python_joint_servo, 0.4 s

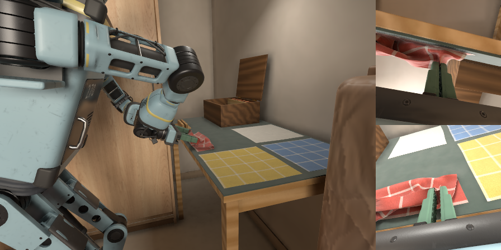R joints 105 -16 -132 100 -159 102 -42, 440 71 817, 93 0 -38, -1 -100 0, 8. L joints 44 52 -71 130 -34 -73 88, 440 210 818, 93 0 -38, 0 100 0, 2. Torso joints 424. Base. Camera 245 -676 1073, 22 94 -24, 97 -24 -6
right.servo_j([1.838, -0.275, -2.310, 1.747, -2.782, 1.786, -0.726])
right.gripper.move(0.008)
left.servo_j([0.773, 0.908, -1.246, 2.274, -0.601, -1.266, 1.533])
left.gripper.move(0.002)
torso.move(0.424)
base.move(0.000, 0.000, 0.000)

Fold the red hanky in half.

right.servo_j([1.892, -0.253, -2.271, 1.770, -2.759, 1.767, -0.755])
right.gripper.move(0.004)
left.servo_j([0.832, 0.915, -1.236, 2.302, -0.525, -1.284, 1.498])
left.gripper.move(0.000)
